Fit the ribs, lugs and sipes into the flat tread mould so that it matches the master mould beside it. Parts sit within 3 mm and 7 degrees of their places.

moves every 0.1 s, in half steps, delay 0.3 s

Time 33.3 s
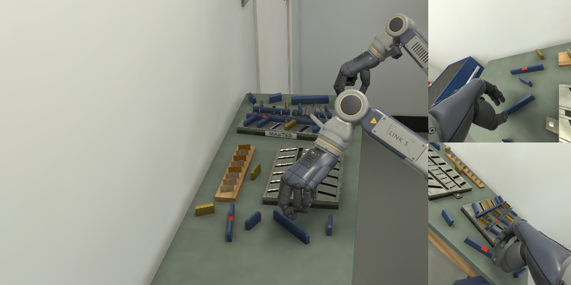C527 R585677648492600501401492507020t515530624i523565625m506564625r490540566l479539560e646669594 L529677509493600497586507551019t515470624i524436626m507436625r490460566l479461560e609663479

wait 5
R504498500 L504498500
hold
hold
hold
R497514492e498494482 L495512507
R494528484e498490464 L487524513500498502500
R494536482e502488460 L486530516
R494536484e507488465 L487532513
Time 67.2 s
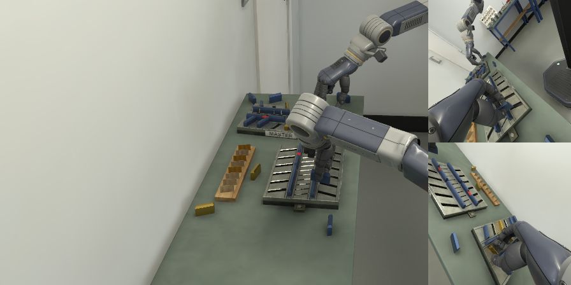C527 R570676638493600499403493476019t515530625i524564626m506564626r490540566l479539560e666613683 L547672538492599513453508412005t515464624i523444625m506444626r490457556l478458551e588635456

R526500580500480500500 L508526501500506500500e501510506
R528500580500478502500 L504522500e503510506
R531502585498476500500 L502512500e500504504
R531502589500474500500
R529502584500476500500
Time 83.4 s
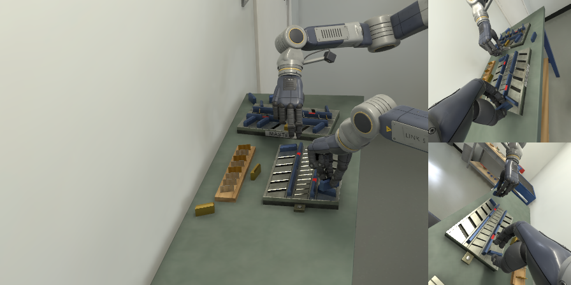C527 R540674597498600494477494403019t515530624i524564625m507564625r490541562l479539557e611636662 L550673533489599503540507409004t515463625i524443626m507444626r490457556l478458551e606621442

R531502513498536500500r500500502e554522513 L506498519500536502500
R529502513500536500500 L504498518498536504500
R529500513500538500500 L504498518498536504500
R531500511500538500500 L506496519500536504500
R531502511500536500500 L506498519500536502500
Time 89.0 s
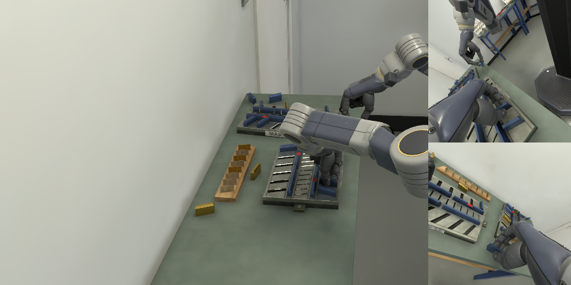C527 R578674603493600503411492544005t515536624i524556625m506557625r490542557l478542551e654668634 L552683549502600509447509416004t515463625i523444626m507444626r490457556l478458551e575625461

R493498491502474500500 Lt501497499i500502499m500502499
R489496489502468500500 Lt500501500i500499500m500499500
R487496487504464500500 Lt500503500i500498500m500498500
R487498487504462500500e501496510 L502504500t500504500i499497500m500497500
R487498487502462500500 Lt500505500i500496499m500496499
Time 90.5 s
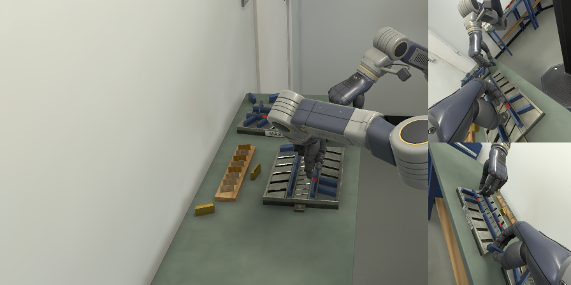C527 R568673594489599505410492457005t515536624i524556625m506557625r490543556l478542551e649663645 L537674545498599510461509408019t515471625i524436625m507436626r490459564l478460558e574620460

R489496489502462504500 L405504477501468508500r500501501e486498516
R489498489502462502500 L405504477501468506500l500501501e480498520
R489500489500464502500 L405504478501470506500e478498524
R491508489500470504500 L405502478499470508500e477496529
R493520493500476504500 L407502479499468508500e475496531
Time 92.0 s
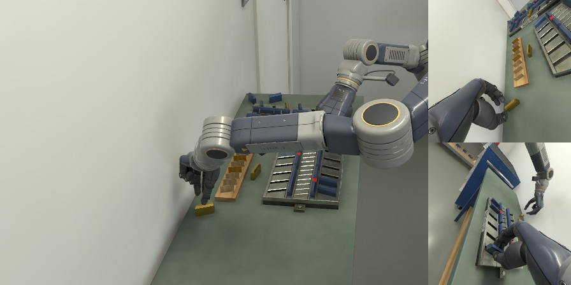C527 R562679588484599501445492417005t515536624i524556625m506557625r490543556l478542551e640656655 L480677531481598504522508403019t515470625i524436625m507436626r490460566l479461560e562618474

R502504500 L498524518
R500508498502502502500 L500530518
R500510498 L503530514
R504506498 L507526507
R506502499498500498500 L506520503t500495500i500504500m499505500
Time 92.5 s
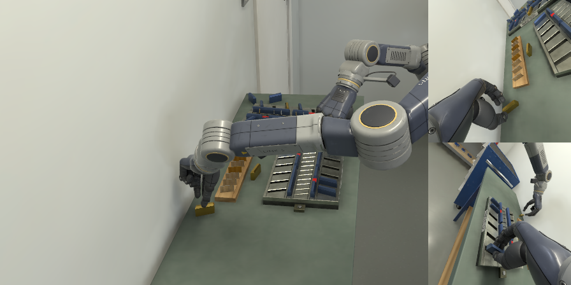C527 R561680588483599502444492418005t515536624i524556625m506557625r490543556l478542551e640657654 L479682534481598504522508403019t515470625i524436625m507436626r490460566l479461560e561620477

R504502500495500492500 L506512501t500494500i500505500m499506500
R498506504491500487500 Lt500494500i500505500m500506500
R496508504488500485500 Lt500494500i500505500m500506500
R498508504491500487500t503510497m499494497 Lt500494500i500505500m500506500
R500502502495500492500 Lt500499499i500505500m500501499
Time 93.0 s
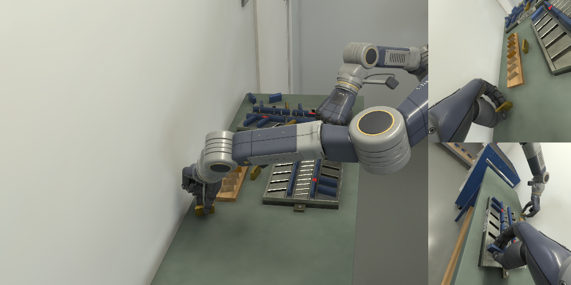C527 R561682587488599498444492418005t515536624i524556625m506557625r490543556l478542551e640657654 L480687535481598504522508403009t515465625i524441625m506441626r490460566l479461560e562623478

Lt501494498i499502499m500503498
Lt501489496i499503498m500504497r500500498l500499498
R502500502 L502496500t502484495i499504498m499507497r500500497l501500497
L502484500t502486495l501499497
L502468500t501487496r500500497l501499497
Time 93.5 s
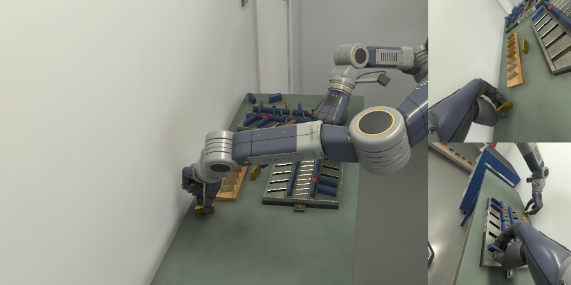C527 R561683588495600494443492418005t515536624i524556625m506557625r490543556l478542551e638657655 L480687535481598504522508403006t515464625i524443625m507443626r490460566l479461559e562623478

L504454500i499506498r500500497e493472489
L508446501r500500497l500500498
L524454498r500500497l500500498
L542468494
L543484492r500499497l500499498
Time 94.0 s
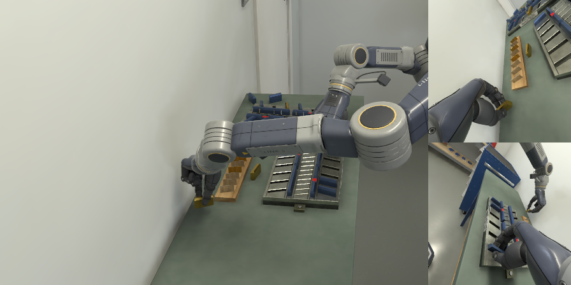C527 R561683588495600494443492418005t515536624i524556625m506557625r490543556l478542551e638657655 L480678535481598504522508403005t515463625i524443626m506444626r490460561l479460555e562618475

L534494495
L520500498
Lm500506497r500499498l500499498
L502498502
hold
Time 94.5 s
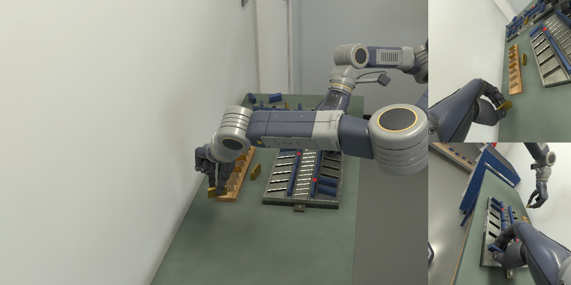C527 R561683588495600494443492418005t515536624i524556625m506557625r490543556l478542551e638657655 L488674533481598504522508403005t515463625i524443626m506444626r490459558l479459552e567617466

Lr499498499
Rt501510497i498494498
hold
L502496502
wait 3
L517496512500502502500
R502502502t501508497i499496498m500496498 L535496527498504504500e505494489
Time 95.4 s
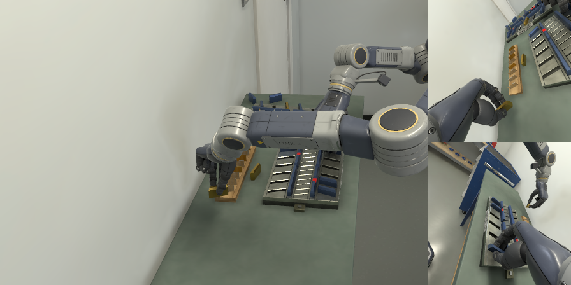C527 R561683588495600494443492418005t515536624i523556625m506557625r490543556l478542551e638657655 L488674533481598504522508403005t515463625i524443626m506444626r490457556l478458551e567617466

Rt500503499i500499499m500499499 L552496541498504504500e510490483
Rt500499500i500501500m500501500 L566494554499506506500e512492483
R502502500t500497500i500502500m500502500 L574494559499508508500e509494487
Rt500496500i500503500m500503500 L577496561501508508500e505490489
L577496561501508508500e500488496
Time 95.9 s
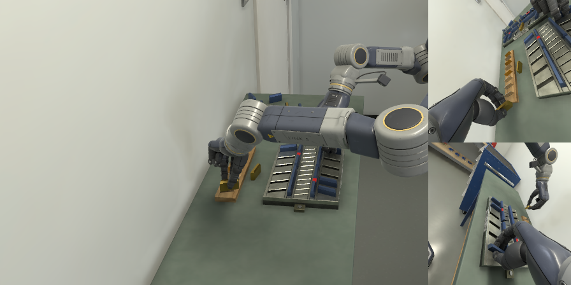C527 R561683588495600494443492418006t515536624i523558625m506558625r490543556l478542551e638657655 L498673541478597504518508402005t515463625i524443626m506444626r490457556l478458551e569616463

R502498502t500496501 L575494561499510508500e492482503
R502480502t500495501 L575494561499510506500e487484509
R501458506t500494501i500503500m500502500r500499501l500499501 L572498557501508506500t500488496i498507498e487490511
R492452525498504502500t500497500m500503500r500497503 L557510544501506506500e489500513
R483460550498510504500t500499500r500498506l501498505 L541524532500504504500e491512515
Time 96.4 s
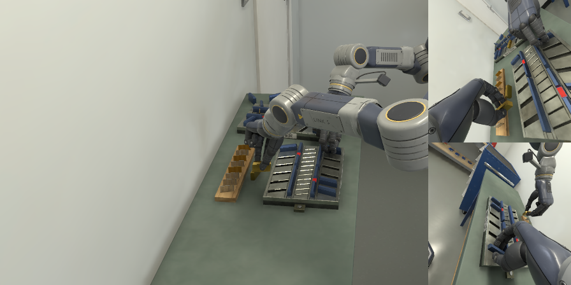C527 R561682588495600494443492418013t515532624i523560625m506561625r490543556l478542551e638656655 L518672558471596505509508401005t515463625i524443626m506444626r490457556l478458551e569612462

R474478577499514506500l501499504 L524530518e497520510
R467494594499516506500r500500503l501498504 L511526505e501518506
R464502598499518506500r500500502l501498503 L504516500e500510504
R464504598499518508500r500500502l500499503
R464502598501518508500r500500502l500500502
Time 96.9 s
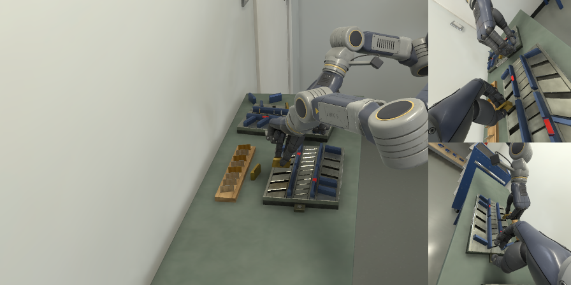C527 R555674604490599494436489424019t515530624i523563625m506564625r490540562l479539556e640653660 L527678566468595506506509401005t514463625i523444626m506444626r490457556l478458551e567614465

R464502598501518506500r500500502
R464502598501518508500r500500502l500501501
R464504598501518508500
R466504598501518508500e494484517
R466502598501518508500 L502498500
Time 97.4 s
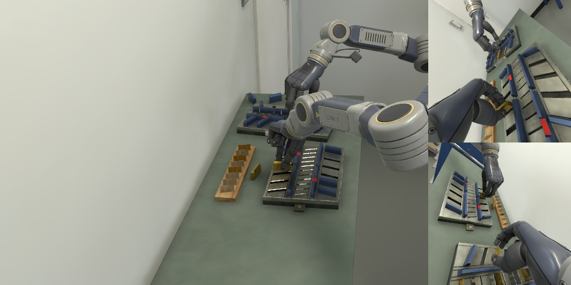C527 R544675631483598495425484436019t515530624i523563625m506564625r490540565l479538559e643652662 L527679566468595506506509401005t514463625i523444626m506444626r490457556l478458551e567615465

R464500598501518508500
R464502596501518508500
R464502596503518508500
R464502596503518508500
R464502596503518508500e469474515
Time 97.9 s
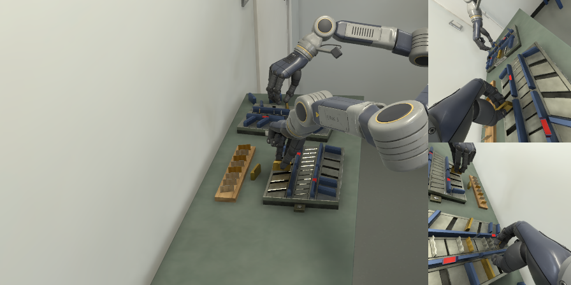C527 R533676658476597499416478450019t515530624i523563625m506564625r490540566l478539559e641648665 L527679566468595506506509401005t514463625i523444626m506444626r490457556l478458551e567615465

R465502594503518508500e467472515
R469500588503516506500
R472502577503514506500
R478500559503512506500
R488500537502508504500
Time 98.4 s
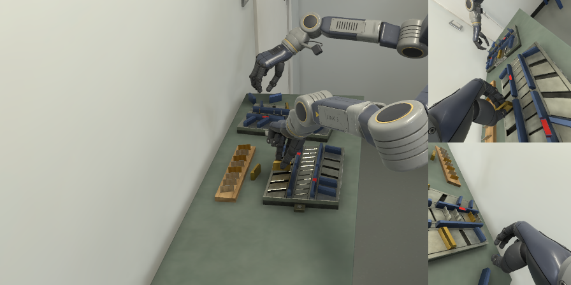C527 R522677685470595505411474463019t515530624i523563625m506564625r490540566l478539559e632641669 L527679566468595506506509401005t514463625i523444626m506444626r490457556l478458551e567615465

R496498517
R500498502
hold
hold
hold
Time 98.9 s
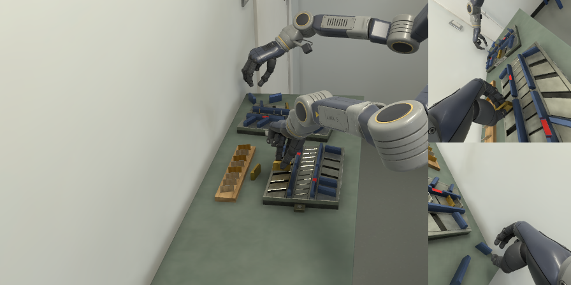C527 R518677694468594507409472469019t515530624i523563625m506564625r490540566l478539559e628639669 L527679566468595506506509401005t514463625i523444626m506444626r490457556l478458551e567615464

Li499507497m500505498
hold
R502498496 L500500498
hold
L502498498
hold
L504498498500500502500
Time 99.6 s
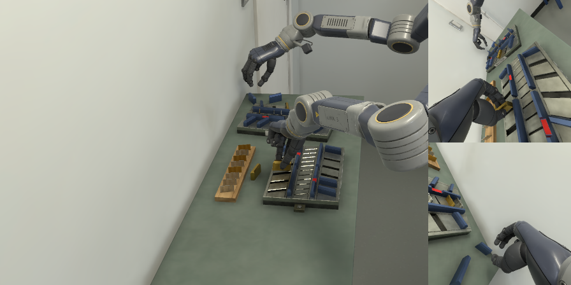C527 R518677694468594508409472469019t515530624i523563625m506564625r490540566l478539559e628639669 L527679566468595506506509401004t514464625i524444625m507443626r490457556l478458551e567615465

R499504494 L506500497502498502500
R492516483 L508502495502494502500
R488526477 L508502495502492500500
R490530479 L504502500502496500500
R494530482 L498504502
R499528490 L496506502
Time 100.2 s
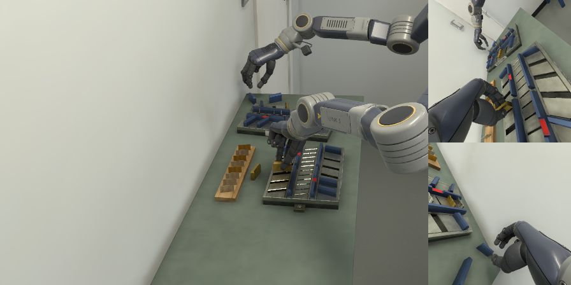C527 R517680692468594507409472468019t515530624i523563625m506564625r490540566l478539559e626640668 L528679565467594506509510401004t514464625i524444625m507443626r490457556l478458551e569617463

R503518494t500505500i500496500m500495500 L500506502
R504506496 L506504501
Ri500496500m500495500 L508504497500500496500
Rt500504500i500496500m500495500 L502504496501500488500
Rt500504500i500496500m500495500 L496506498502500482500e483480512
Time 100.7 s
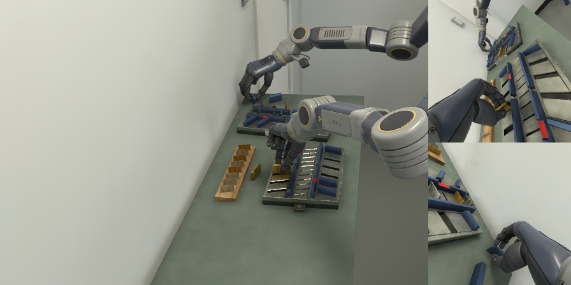C527 R515687689468594507409472469015t515532624i523561625m506561625r490540566l478539559e626643665 L527681566467594507510510401004t514464625i524444625m507443626r490457556l478458551e569618464

Rt499500500i500495500m501500500 L496506498502500482500t503488496
Rt500501500i500498500m500499500 L498504498501500488500
Rt500506498i500499499m500497498
R502492500t501511497i499497499m499494498r500500497l501500498
R502478500t501513496i499495498m500494497
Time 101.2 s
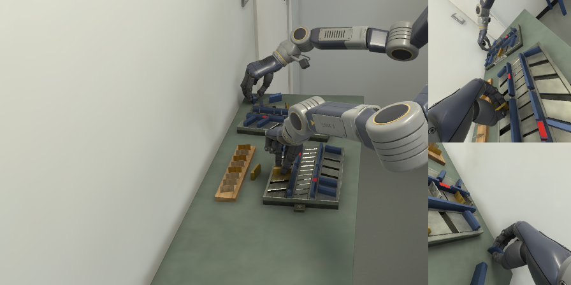C527 R515687689468594508409472469008t515534625i524556626m506558626r490540566l478539559e626643665 L527683565479598508511510401004t514463625i524444625m507443626r490457556l478458551e567616466

R502460498r500500497l501501497e504484516
R504446498t501512496i499494498m500494498r500500497
R513444491l501500498
R528458477r500500497l500500498
R535476472
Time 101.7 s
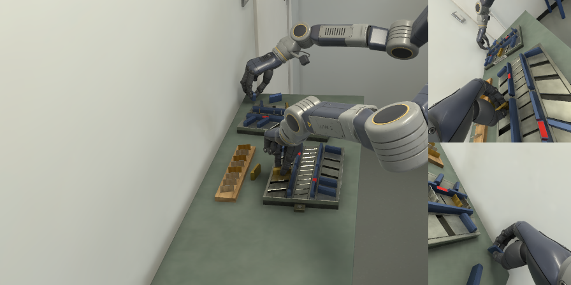C527 R515681689468594508409472469005t515536624i524556625m507556625r490540563l479540556e627640668 L527683565480598508511510401005t514463625i524444625m507443626r490457556l478458551e567616466

R532490477r500501497l500500498
R522498484
Rr500501498l500501498
R504498496
hold
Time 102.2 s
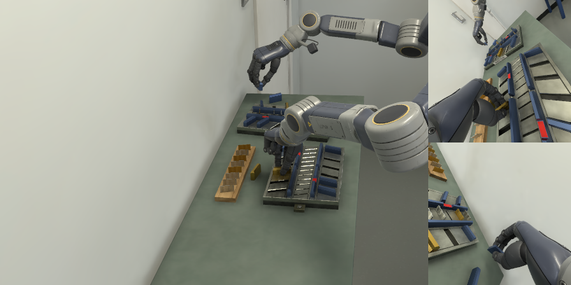C527 R522674684468594508409472469005t515536624i524556625m507556626r490540559l479540553e635643668 L527683565480598508511510401004t514463625i524444625m507443626r490457556l478458551e567616466

Rr499501499l500501499
R503496488502496500500
R505496469502490500500 L502502498
R506496443502482500500r500501499 Lt501494498i499503499m500503499
R506496421504472500500e500502496 Lt500500501i500500501m500501500
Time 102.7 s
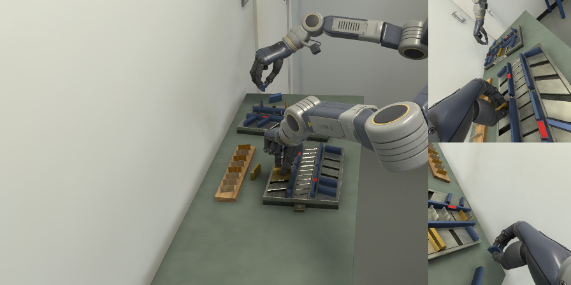C527 R523674683468594508410472467005t515536624i524556625m507556626r490542557l478542551e636644668 L527683565480598508511510401005t514464625i524444625m507443626r490457556l478458551e567616466

R506498405506466499500e496502496 Lt500502500i500499500m500499500
R508498403506464499500e493504495 Lt500503500i500498500m500497500
R510498400504464500500e487504493 Lt500505499i500497499m500496499
R508494401504464500500e485502493 L502502498t501506500i500496499m500496499r500501502l500501501
R508496401506464499500e479500494 L502490498r501504503l501503503
